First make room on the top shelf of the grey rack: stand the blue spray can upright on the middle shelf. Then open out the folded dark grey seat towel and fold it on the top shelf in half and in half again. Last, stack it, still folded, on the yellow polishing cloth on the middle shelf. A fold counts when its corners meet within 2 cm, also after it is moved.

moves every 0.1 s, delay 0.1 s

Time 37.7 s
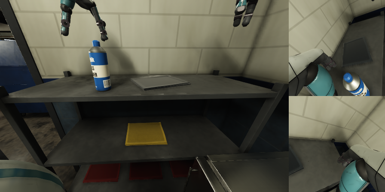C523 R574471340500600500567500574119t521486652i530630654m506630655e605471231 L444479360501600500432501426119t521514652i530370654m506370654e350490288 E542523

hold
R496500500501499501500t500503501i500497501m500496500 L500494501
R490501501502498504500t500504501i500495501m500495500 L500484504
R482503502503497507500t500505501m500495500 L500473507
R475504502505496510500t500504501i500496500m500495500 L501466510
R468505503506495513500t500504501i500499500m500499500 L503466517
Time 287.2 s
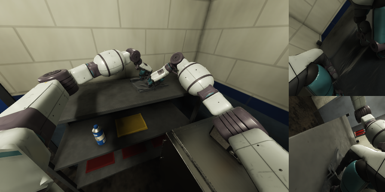C533 R518585421477584548408497461019t520530653i523584655m509554593e586571309 L503582453487594532408501461020t521471653i523416655m508446593e401549354 E525533

Rt502505500i501493500 Li501507500
R500504501t502505500i501493500 Lt500495500i500507500
Rt501505500i501493500 Lt500495500i501507500
Rt501505500i501492500 Lt500495500i501507500
Rt501505500i501492499 Lt500495500i501508499
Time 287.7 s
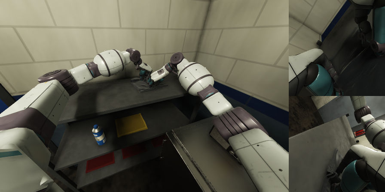C533 R518585421477584548408497461009t520536653i523576656m509554593e586571309 L503582453487594532408501461010t521466653i524425656m508446593e401549354 E525533

Rt501505500i501491499 Lt500495500i501508499
Rt501506500i501491499 Lt500494500i501508499
Rt501506500i501493499 Lt500494500
Rt501507500i500498499 Lt501493500
Rt501505499i501494499 Lt500496499i500503499
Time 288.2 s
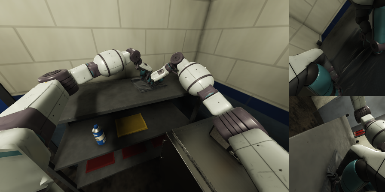C533 R518585421477584548408497461001t520540654i524569656m509554593e586571309 L503582453487594532408501461001t521461654i524432656m508446593e401549354 E525533

Rt502516496i503483495m500500498 Lt501486496i502514496m500500498
R500504502t503526491i505473489m500499496 Lt502476492i504525491m500501496
Rt504533487i506465484 Lt503469488i506532486
Ri506467485m500500496 Lt503469488m500500496
Rm500500496 Lt502468488i503530485m501500496
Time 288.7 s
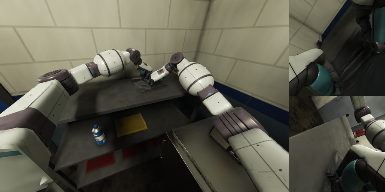C533 R518585421477584548408497461000t521543654i525567656m509553590e586571309 L503582453487594532408501461000t522458654i528436655m508447589e401549354 E525533

Rm500500496 Lm501500496
Rm500500496 Lm500500496
Rm500500496 Li506532485m500500496
R500498501m500500496 L499498502m500500496
R497487500m500500496e501490502 L497487501
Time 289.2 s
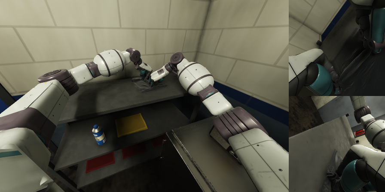C533 R518584421477584548408497461000t521543654i525567656m509554584e586571309 L503582453487594532408501461000t521456653i525434655m509446583e401549354 E525533

R494475498m500501497e505478502 L494475500m500499498
R491466495e504473503 L492466497m500499498
R489464491500500502500m500502499e502481502 L490464493499500503500m500498498
R486466488498502506500e502493500 L489466491497499508500
R484465487498503510500m500501499e504500498 L489466490495498512500
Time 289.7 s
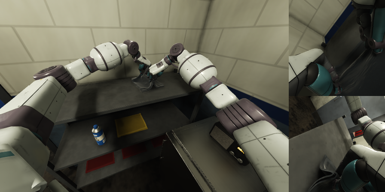C533 R515571419476584548408496461000t521543654i525567656m509555579e587562310 L499568451486594531408500461000t521456653i525434655m509445579e401543353 E525533

R483464485497504512500 L488464490494497514500
R481465483497504512500 L487464488494497515500
R480465482497504512500 L486465486494497515500
R482468484498503511500 L487468488495497513500
R487477488499502508500 L490477492496497510500
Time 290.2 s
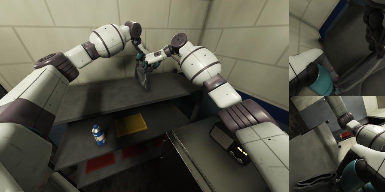C533 R504551410464581547408477469000t520544654i525567656m509556578e589563309 L491549444464591522413475458000t521456653i525434655m509444579e407530355 E525533

R492489494499501505500 L495489496497498507500
R497497499 L498496500
R499501501500500501500
hold
hold
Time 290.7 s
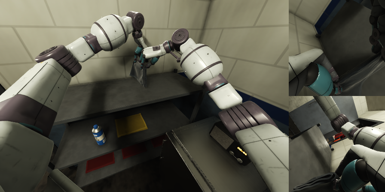C533 R500545407459578547409469472000t520544654i525567656m509556578e589564309 L488542441454587517417465457000t521456654i525435655m509444579e411525355 E525533

hold
R501501499
hold
hold
hold
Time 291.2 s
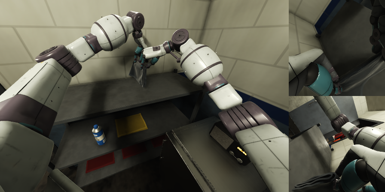C533 R500545407459578547409469472000t520544654i525567656m509556578e589565309 L488542441454587517417465457000t521456654i525435655m509444579e412525356 E525533

hold
hold
hold
hold
hold
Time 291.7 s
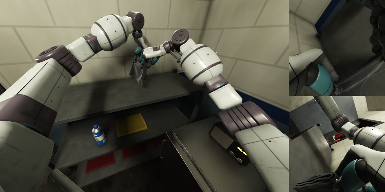C533 R500545407459578547409469472000t520544654i525567656m509556578e589565309 L488542441454587517417465457000t521456654i525435655m509444579e412525356 E525533

hold
hold
hold
hold
L500501500
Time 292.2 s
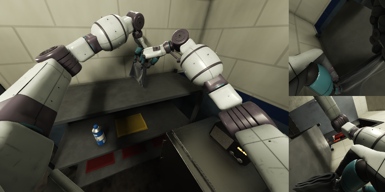C533 R500545407459578547409469472000t520544654i525567656m509556578e589565309 L488542441454587517417465457000t521456654i525435655m509444579e412525356 E525533

hold
hold
hold
hold
hold
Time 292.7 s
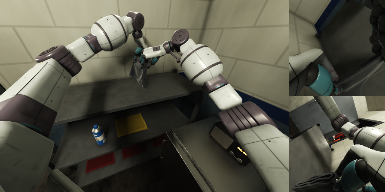C533 R500545407459578547409469472000t520544654i525567656m509556578e589565309 L488542441454587517417465457000t521456654i525435655m509444579e412525356 E525533

hold
R502501500 L501501501
R509505503500500501500 L508506504e507497502
R518511507 L518512507500500501500
R528517510499499502500 L528517510
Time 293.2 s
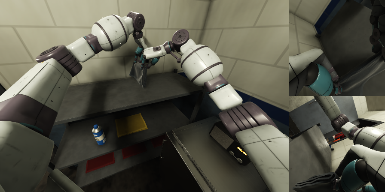C533 R502546408458578547409469472000t520544654i525567656m509556578e590565309 L489543442454587517417465457000t521456654i525435655m509444579e413525356 E525533

R535521513499499503500e511509495 L535522512500500501500
R539523515 L538524514
R539523514499500502500 L538524514500500501500
R537522513500499503500 L537522513
R536524513500499503500 L535524512500500501500
